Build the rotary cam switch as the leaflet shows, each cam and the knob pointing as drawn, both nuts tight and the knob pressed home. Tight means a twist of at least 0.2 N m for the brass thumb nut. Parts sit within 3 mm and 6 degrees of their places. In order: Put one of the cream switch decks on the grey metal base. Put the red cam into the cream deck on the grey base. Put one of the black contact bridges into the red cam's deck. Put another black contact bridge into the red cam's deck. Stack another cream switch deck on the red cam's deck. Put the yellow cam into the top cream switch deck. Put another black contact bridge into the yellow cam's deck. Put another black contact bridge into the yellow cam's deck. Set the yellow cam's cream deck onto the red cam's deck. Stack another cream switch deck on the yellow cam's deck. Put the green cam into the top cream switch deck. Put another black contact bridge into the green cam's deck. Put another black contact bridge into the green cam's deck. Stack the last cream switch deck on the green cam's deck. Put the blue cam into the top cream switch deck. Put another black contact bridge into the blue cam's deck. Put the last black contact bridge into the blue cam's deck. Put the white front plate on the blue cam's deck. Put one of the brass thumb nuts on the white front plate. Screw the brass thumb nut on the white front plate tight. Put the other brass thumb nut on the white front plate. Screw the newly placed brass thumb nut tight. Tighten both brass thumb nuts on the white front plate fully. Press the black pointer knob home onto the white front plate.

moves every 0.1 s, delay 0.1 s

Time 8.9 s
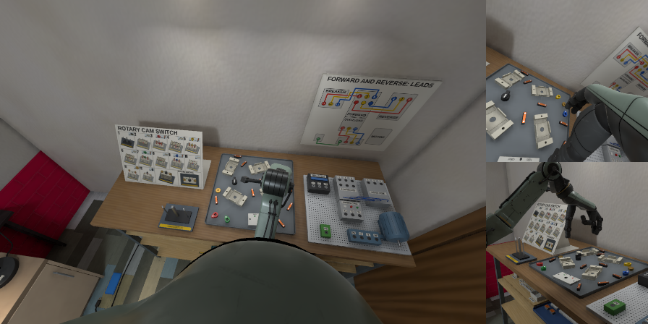C552 R523674354499600500538500592098t519498649i531615650m508615650r486548579e499664254

R469516509500504500500t500501500i500499500m500498500r501500500
R466518509500504500500m500499500r501500500
R465519510500503501500t500506500i500497500m500497500r500500499
R464519511500503501500t500499500i500498500m500499500r499500501
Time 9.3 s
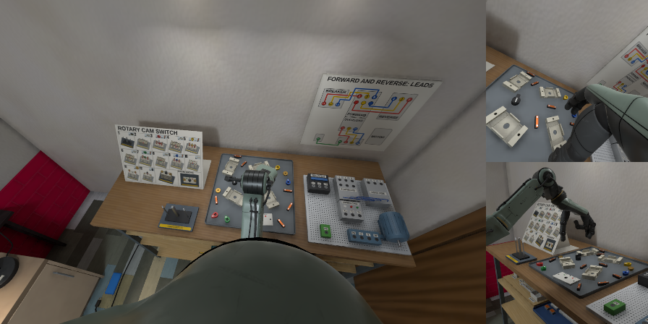C552 R512680358499600500543500590094t519500649i531613650m508613650r487548579e498664253

R465518511501504500500t500502500i500497500m500498500
R466517510501504500500t500504500i500498500m500497500r499500500
R469516509500503501500t500497499i500500499m500499500r501500500
R474513507500502501500t500499499i500499500m500499500r501500500
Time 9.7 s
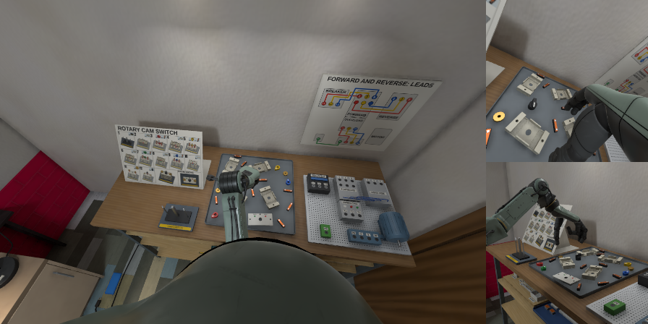C552 R496689362500600500549500587088t519503649i531610650m508610650r486548580e496664255

R480510506500502500500t500501500i500499500m500498500
R486507504t500509501i500495501m500495500r500500497
R490505503500501501500t500501500i501500500m500500499r499500500
Ri500501500m500502500
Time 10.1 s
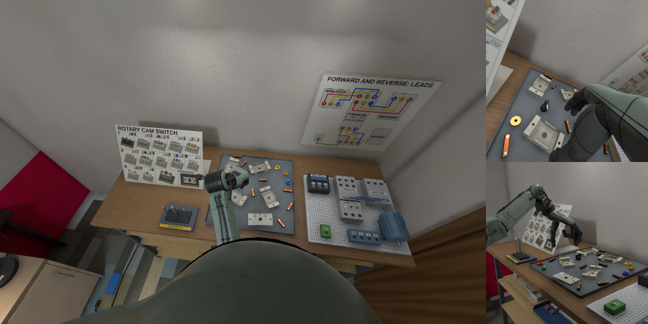C552 R487693365500600500551500586084t519505649i530608650m508607650r487548579e494663258

Rr500500502
R500500500
hold
Rt500501500i500499500m500499500
R499504501t500503500
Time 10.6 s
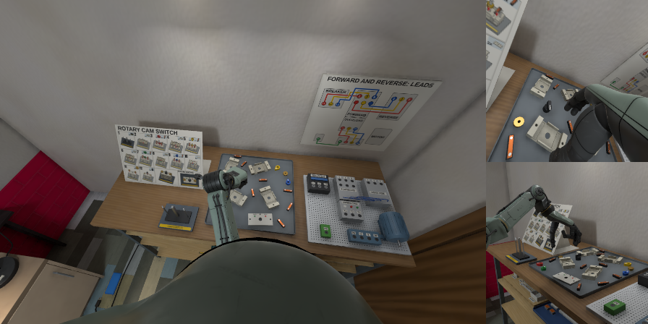C552 R485694366499600500552501586087t519503649i531609650m508609650r487548580e494663258

R499509502t501510500i500496500m500495499r500500498
R498516502t500502500i500498500m500497500r499500500
R497521503t500503500i500496500m500496500r500500501
R498521503t500504500i500498500m500497500r500500501
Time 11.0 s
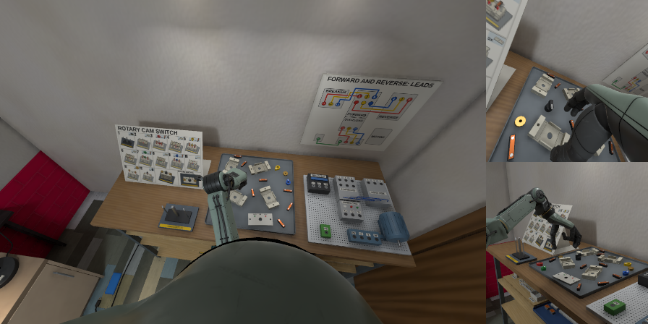C552 R485698366499600500552501586077t520510649i531606650m508605649r487548579e494663258

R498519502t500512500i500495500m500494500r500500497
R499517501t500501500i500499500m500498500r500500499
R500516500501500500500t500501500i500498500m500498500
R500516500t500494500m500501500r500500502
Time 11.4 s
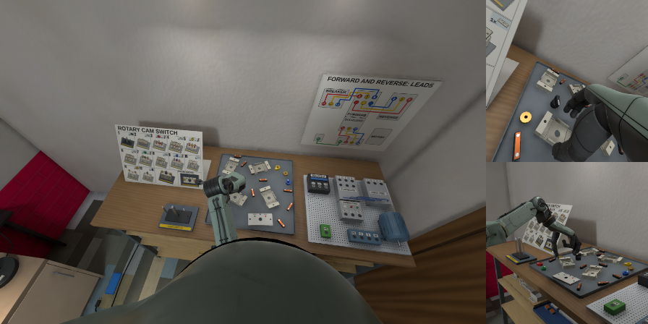C552 R484708367499600500552501586068t520515649i530602650m508601650r486548578e494663257

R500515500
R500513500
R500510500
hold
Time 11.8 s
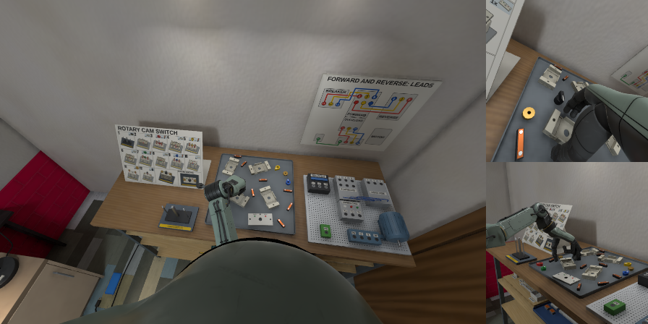C552 R484714368499600500552500586072t520511649i530601650m508601650r486548580e494663256

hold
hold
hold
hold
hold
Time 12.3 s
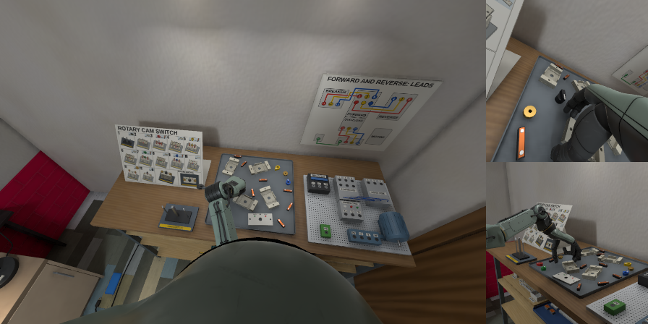C552 R484715368499600501552500586072t520510649i530601650m508602650r486548580e494664256

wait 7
R504501498500499500500t500501500
R508501496500498500500t500506500i500498500m500497500r500500499
R511500495500498500500t500501500i500499500m500499500r500500501
R512500495500498500500t500501500m500499500r500500501
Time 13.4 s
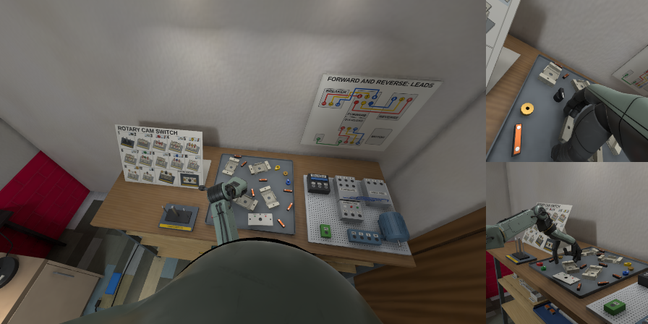C552 R486715366499600500550500587068t520513649i530601650m508600650r486548579e495664255

R512500494t500512499i500493500m500493499r500500498
R512500493500499500500t501523497i499489499m500489498r500500496
R513500494t500499500i501500500m500499500r501500500
R513501494i500504500m500504501r500500502
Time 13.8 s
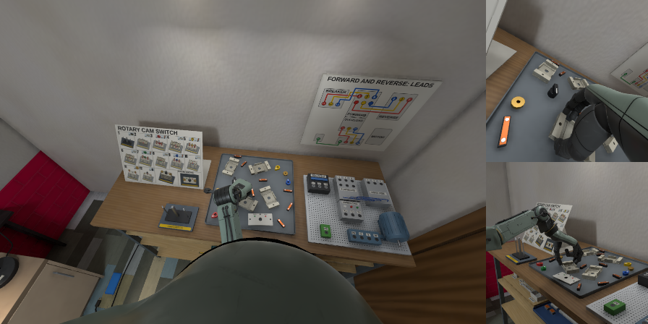C552 R492715364499600500548500588048t520527648i530594650m508593649r486548577e496664251

R511501495t499484501i501505500
R508500496t499490500
R504500498t499497500
R502500499t500501500
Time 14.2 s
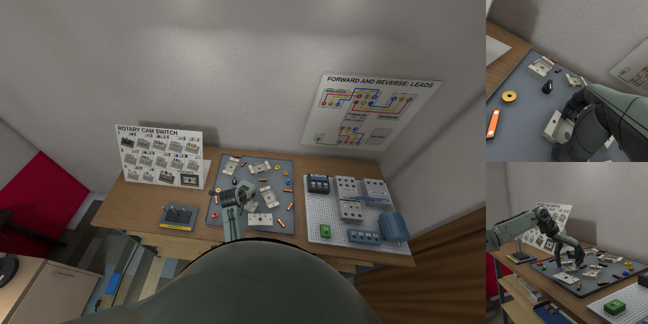C552 R496715362498600500548500588068t519511649i531599650m508598650r486548580e497664248

Rt500503500
R500500500
Ri500498500m500498500
Rt500504500i500495500m500495500
Rt500505500
Ri500495500m500495500
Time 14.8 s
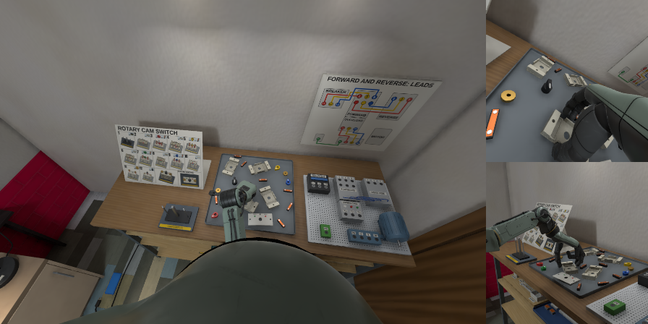C552 R496715362499600500548500588060t520516649i531595650m508595650r486548580e497664248

Rt500504500i500495500m500495500
Rt500499500i500495500m500495500
Ri500495500m500495500
Ri500495500m501500500
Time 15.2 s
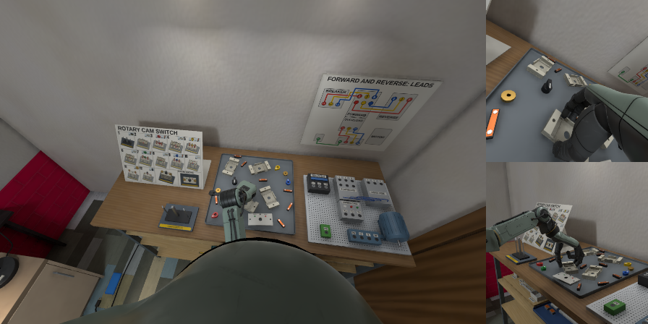C552 R496715362499600500548500588054t520517649i531590650m508590650r486548580e497664248

Ri500495500m500501500
Ri500495500
Ri500495500
Ri500495500
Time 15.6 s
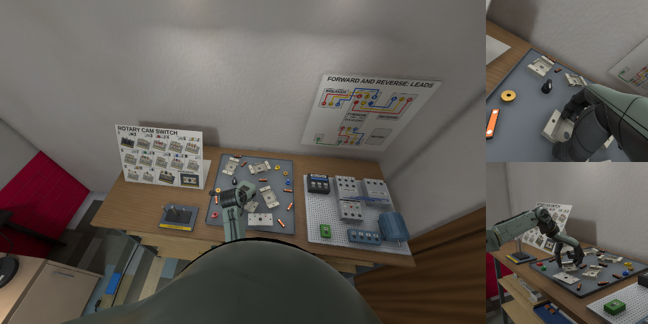C552 R496715362499600500548500588052t520516649i531584650m508591650r486548580e497664248

Ri500495500
Rt500504500i499512500m500501500
Rt500501500i500519500m500505500
Rt500497500i499523499m500508500
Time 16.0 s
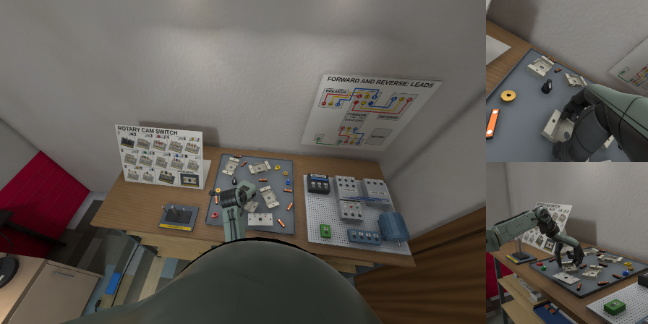C552 R496715362499600500548500588053t520517649i531586650m508591650r486548580e497664248

Ri500510500
Ri500501500
hold
hold
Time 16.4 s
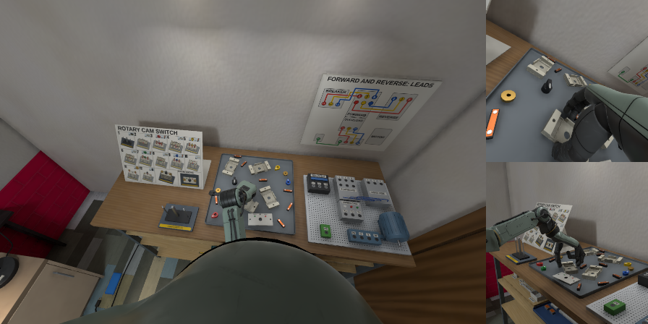C552 R496715362499600500548500588067t519514649i531600650m508599650r486548580e497664248

hold
R502501498500501500500
R503502497500503500500
R504502496500503500500
R503502496500502500500
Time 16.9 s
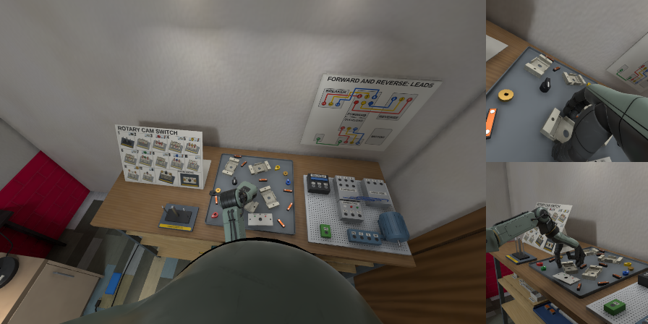C552 R497716361499600500551500586066t519514649i531599650m508599650r486548580e497664247

R502501498
hold
hold
hold
Rt500504500i500497500m500496500
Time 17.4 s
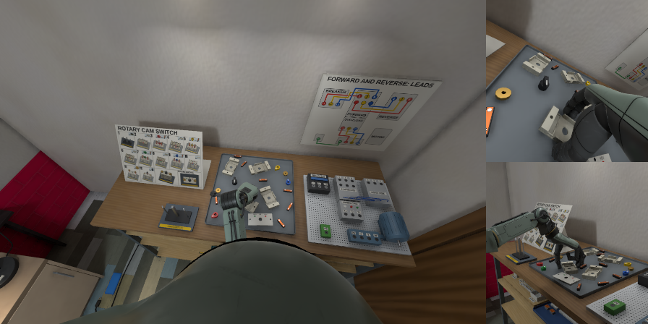C552 R498716360499600500552500586066t519514649i531599650m508599650r486548580e497664246

Rt500506500i500495500m500495500
Ri500495500m500494500
Rt500504500i500495500m500494500
Rt500504500i500495500m500494500
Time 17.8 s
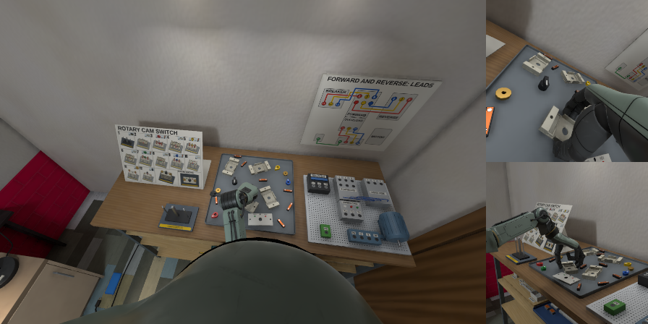C552 R498716360499600500552500586056t520519649i531594650m508593650r486548580e497664246

Ri500495500m500499500
Rt500500499i500499500m500499499
Rt500506499i500498499m500496498r500500499
Rt501512498i499495499m500493498r500500496
Rt501516498i499493499m500492498
Rr500500496
R500497500t501515498i499492499m500491498r500500497
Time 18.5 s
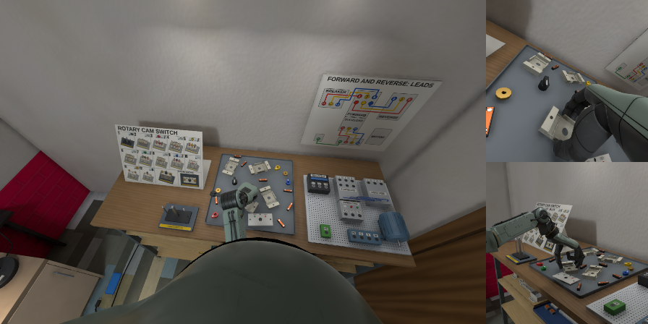C552 R498716360499600500552500586051t520520648i531591650m508591650r486549576e497664246

R500493500t501515498r500500497
R500487500r500501497
R500482500r500501497
R499478500
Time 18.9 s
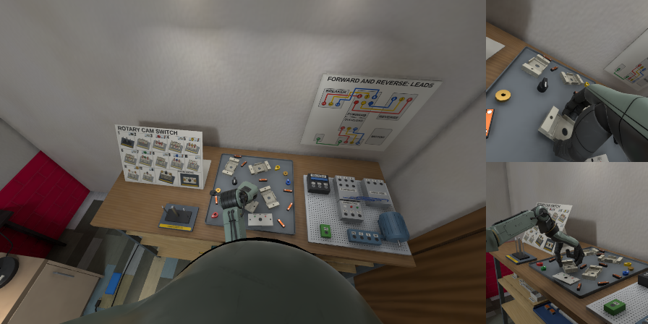C552 R498712360499600501552500586051t520520649i530590650m508590650r486549572e497664247

R498477499i500493499r500501497
R495478498
R490480496500498500500
R482482493500495500500r500501498
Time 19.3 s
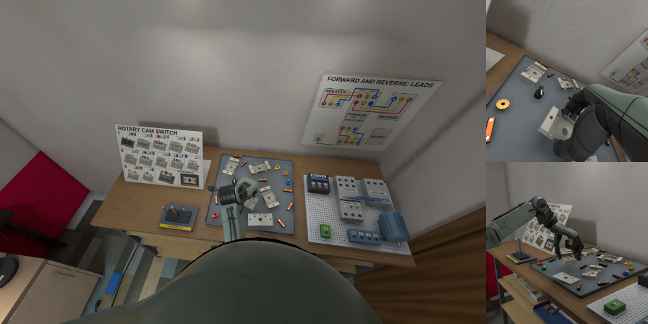C552 R496702359499600501552500586051t520520649i531590650m508590650r486550569e497664248

R473484489499493500500
R468485487499493500500
R465485487500492500500
R464485487500491500500
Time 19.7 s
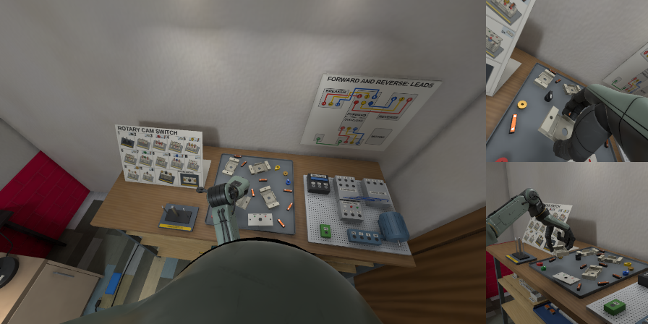C552 R486696355499600501544500590051t520520649i531590650m508590650r486551567e497664246

R464486487499492501500
R464486487499492501500
R464485487499492501500
R465485488499492501500
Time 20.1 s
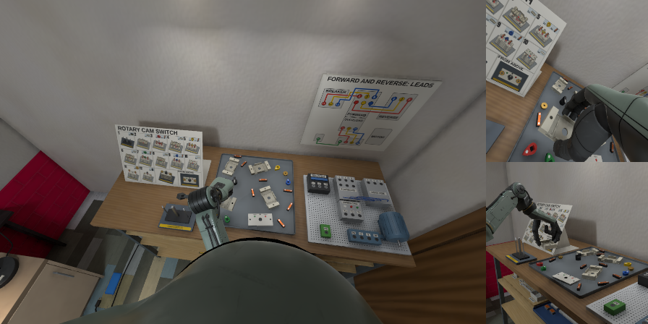C552 R468689349499600500531500595051t520520649i531590650m508590650r486551567e496664247

R467486489500492500500
R472488491500493500500
R477490492499495501500
R483493494499496501500
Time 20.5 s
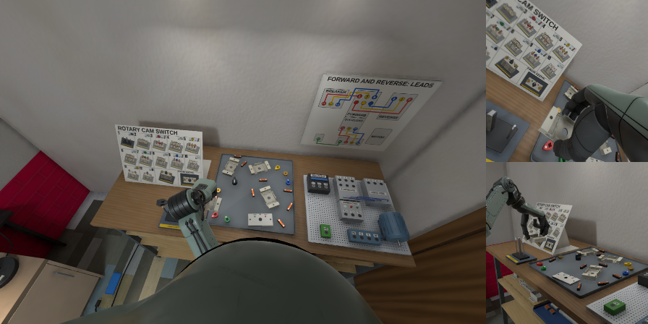C552 R455684345500600501521499598051t520520649i531590650m508590650r486551567e495664248

R488496496
R493497498500498501500
hold
hold
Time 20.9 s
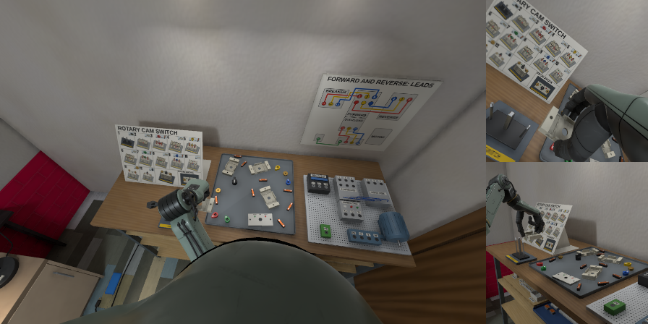C552 R449681342499600500517500599051t520520649i531590650m508590650r486551567e493664250

R500500500
hold
R497500500
R493500500
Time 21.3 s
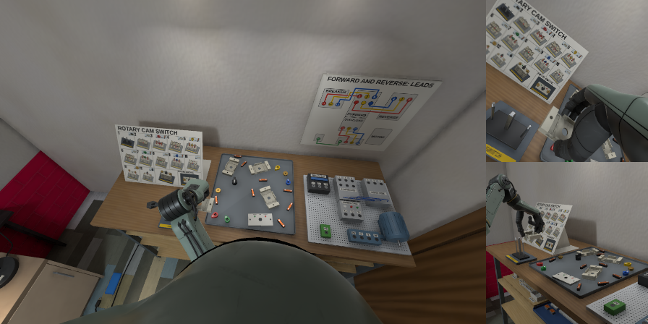C552 R449681343498600500517500599051t520520649i531590650m508590650r486551567e493664250

R488500500
R482501500
R476501500500499500500
R471501500499498500500
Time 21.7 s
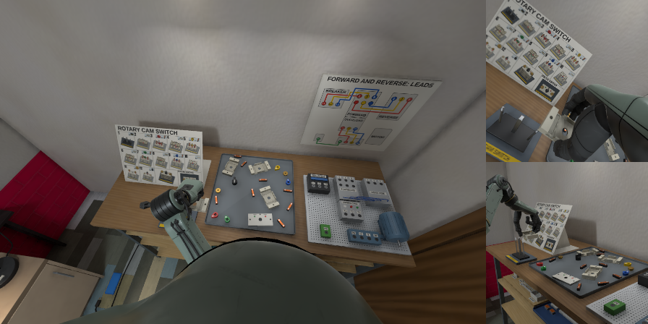C552 R443682343498600500516500599051t520520649i531590650m508590650r486551567e491664252

R469500500
R469501499500499500500
R470501499
R472500499500498501500
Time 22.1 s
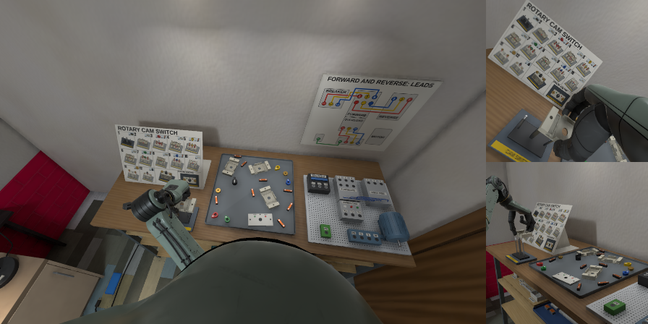C552 R429683342499600500514500599051t520520649i531590650m508590650r486551567e485663257

R478501500t501516498m499492499r500501500
R484502500
R490504500
R495506500
